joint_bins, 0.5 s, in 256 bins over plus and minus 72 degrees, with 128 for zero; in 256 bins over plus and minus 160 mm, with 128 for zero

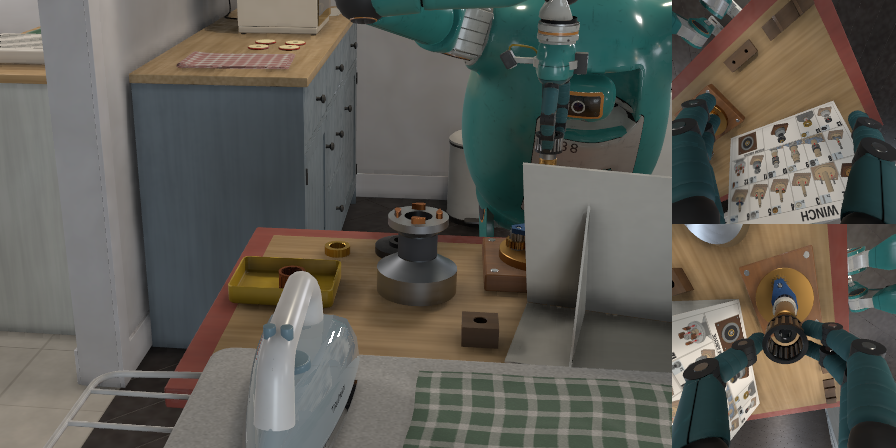R joints 115 69 -71 118 109 -93 -83, 409 -149 229, 0 0 -100, -93 36 0, 34, tips 0 -26 145, 12 25 146, -12 25 146. L joints 117 62 -64 95 -71 106 106, 479 151 303, 0 0 -100, 75 67 0, 126, tips 0 75 145, 12 -74 147, -12 -74 147. Torso joints 433. Camera 1777 -532 610, -93 4 -35, 4 100 0

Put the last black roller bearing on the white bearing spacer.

126 128 127 129 126 130 129 38 128 128 128 128 128 128 128 128 128 128 128 128 128 128 128 128 255 128 128 128 128 128 128 128 128 128 128
